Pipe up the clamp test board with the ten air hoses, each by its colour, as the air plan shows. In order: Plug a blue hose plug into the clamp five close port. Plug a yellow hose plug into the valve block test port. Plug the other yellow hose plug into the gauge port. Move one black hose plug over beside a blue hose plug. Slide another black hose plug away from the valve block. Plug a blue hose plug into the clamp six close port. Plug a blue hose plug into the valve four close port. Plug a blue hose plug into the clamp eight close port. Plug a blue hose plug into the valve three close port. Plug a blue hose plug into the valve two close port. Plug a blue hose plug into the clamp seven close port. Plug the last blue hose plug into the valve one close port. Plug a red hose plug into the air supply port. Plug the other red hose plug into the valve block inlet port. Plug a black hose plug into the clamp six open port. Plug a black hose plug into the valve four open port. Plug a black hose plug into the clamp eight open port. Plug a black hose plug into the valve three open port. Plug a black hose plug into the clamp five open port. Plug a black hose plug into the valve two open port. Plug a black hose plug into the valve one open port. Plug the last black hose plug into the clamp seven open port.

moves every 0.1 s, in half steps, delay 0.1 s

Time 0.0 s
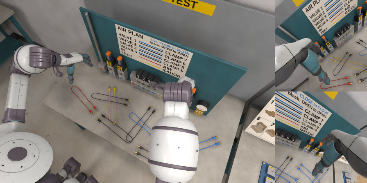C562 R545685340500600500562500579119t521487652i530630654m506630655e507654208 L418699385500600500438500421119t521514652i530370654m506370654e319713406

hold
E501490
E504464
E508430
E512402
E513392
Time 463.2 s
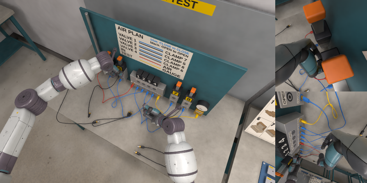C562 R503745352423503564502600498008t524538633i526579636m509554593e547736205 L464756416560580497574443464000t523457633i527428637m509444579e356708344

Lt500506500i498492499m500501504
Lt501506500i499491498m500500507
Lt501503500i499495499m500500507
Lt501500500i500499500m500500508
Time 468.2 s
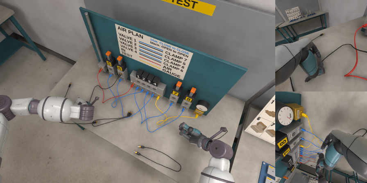C562 R555745323424504565503600498008t524538633i526579636m509554593e554729181 L406786374513595528587502451009t524462633i526421635m509445593e313716339

L497518499
R500502500
hold
hold
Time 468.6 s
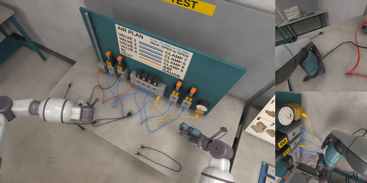C562 R555745323424504565503600498008t524538633i526579636m509554593e554729181 L406789374513595528587502451009t524462633i526421635m509445593e313717338

Lt501500500
L500502500500502500500
L490500503500506500500
L480498504500510500500
L466496505500516500500
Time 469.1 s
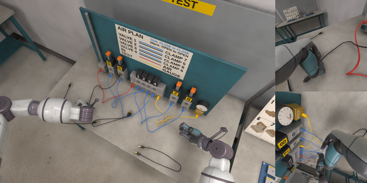C562 R555745323424504565503600498008t524538633i526579636m509554593e554729181 L404789374514595528585502448008t525462633i526421635m509445593e310716338

L456494503500520500500e438478482
L453496501499522498500
L452498499499524498500
L452500496500524500500
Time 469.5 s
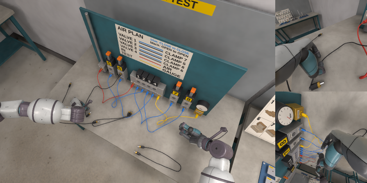C562 R555745323424504565503600498008t524538633i526579636m509554593e554730181 L396789375518595525576502436008t525462633i526421635m509445593e297712333

L454500495500524500500
L459500493500522500500
L465500490500518500500
L474502489499514498500e460484476
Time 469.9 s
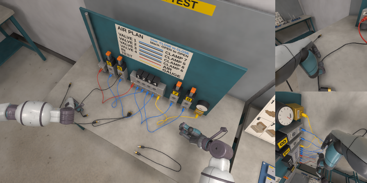C562 R554744323424504565503600498008t524538633i526579636m509554593e554730181 L387789373521595522566502425008t525462633i526421635m509445593e284710327

L483502493499510498500
L492500498
hold
hold
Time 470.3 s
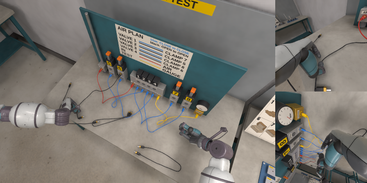C562 R555745323424504565503600498008t524538633i526579636m509554593e553729181 L385789372523595520562502422008t525462633i526421635m509445593e280708324

hold
hold
L490500508500502500500
L482500517502506499500
L470500524502510499500
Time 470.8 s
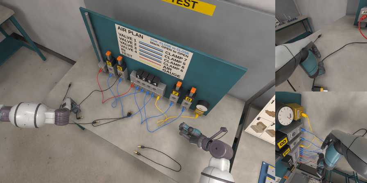C562 R555745323424504565503600498008t524538633i526579636m509554593e553729181 L384789373523595520562502421008t525462633i526421635m509445593e278708323

L463500525500512500500
L464498526500518500500
L475494525502524499500
L489478517502528499500
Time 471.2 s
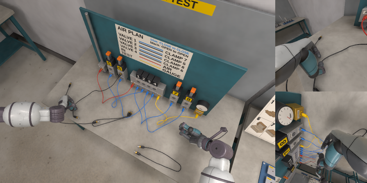C562 R554745323424504565503600498008t524538633i526579636m509554593e553729181 L378789378525595518553502415008t525462633i526421635m509445593e270706317

L500462509502528499500
L505454504500524500500
L504460503500518500500
L502468504499512498500e487482489
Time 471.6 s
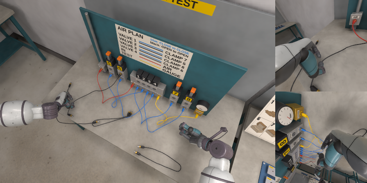C562 R555745323424504565503600498008t524538633i526579636m509554593e554729181 L377782380527595514537503407008t525462633i526421635m509445593e265703313

L501480502499508498500
hold
L500498500
hold
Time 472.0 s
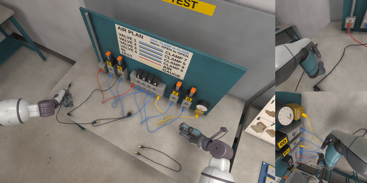C562 R555745323424504565503600498008t524538633i526579636m509554593e553729181 L378778380529595512532502405008t525462633i526421635m509445593e264701312

hold
L497500495500508500500
L494500489500518500500
L491500484500526500500
L492500481502532499500
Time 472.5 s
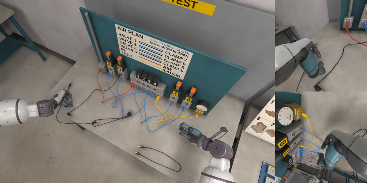C562 R555745323424504565503600498008t524538633i526579636m509554593e553729181 L377778379529595510525502403008t525462633i526421635m509445593e260700309

L491500480502534499500
L493502479500534500500
L493502479499534498500
L491502480499534498500
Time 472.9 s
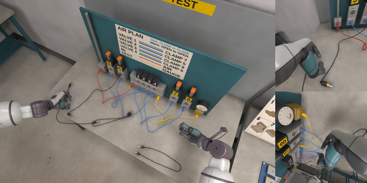C562 R554745323424504565503600498008t524538633i526579636m509554593e553729181 L376778374530595503501503400008t525462633i526421635m509445593e254699302

L491502480499536498500
L491502480499536498500
L491502480499534498500
L490500482500534500500
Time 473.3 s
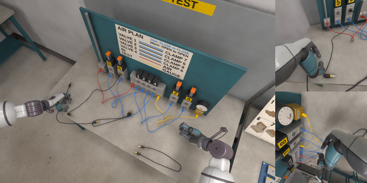C562 R554745323424504565503600498008t524538633i526579636m509554593e553729181 L374779369530595495477503403008t525462633i526421635m509445593e250698297

L492502482500534500500
L494502481497534499500
L494504481497534499500
L496502484499534498500
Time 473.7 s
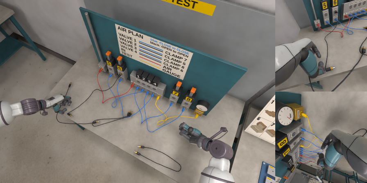C562 R555745323424504565503600498008t524538633i526579636m509554593e553729181 L372779365528595488454502411008t525462633i526421635m509445593e248698294

L496502484499532498500
L495500487499528498500
L495500491500520500500
L496500493500514500500
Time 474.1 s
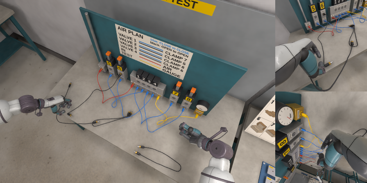C562 R555745323424504565503600498008t524538633i526579636m509554593e553729181 L371779362526595483437503423008t525462633i526421635m509445593e247697293

hold
hold
hold
L506512490498500501500
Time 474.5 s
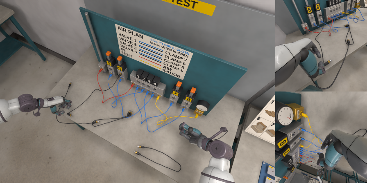C562 R555745323424504565503600498008t524538633i526579636m509554593e553729181 L371779361525595481433503425008t525462633i526421635m509445593e247697293

L512524480
L516530475498502501500
L515526478
L510526485
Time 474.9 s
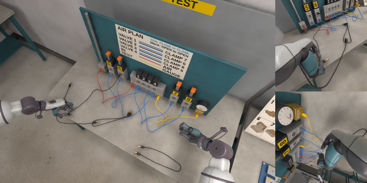C562 R555745323424504565503600498008t524538633i526579636m509554593e553729181 L373784357524595480433502426008t525462633i526421635m509445593e248698294

L503526494
L498522501
L497514504
L499508503
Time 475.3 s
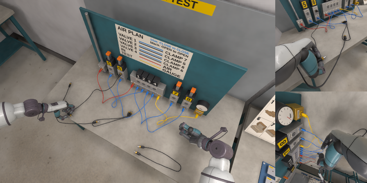C562 R554745323424504565503600498008t524538633i526579636m509554593e553729181 L374789357524595480433502426008t525462633i526421635m509445593e249699295

L500502500
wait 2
Lt499499500i500502500
Lt500496500i501505500
hold
